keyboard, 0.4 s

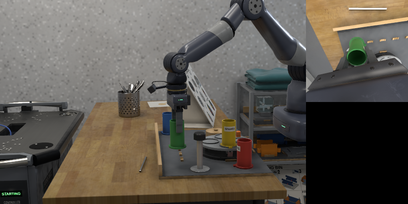R 74 380 1515, 0 100 0, -18 0 98, 49. Base. Camera 534, -1 19 98, 100 3 0

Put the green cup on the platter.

> d9 r1 w22 q13 x6
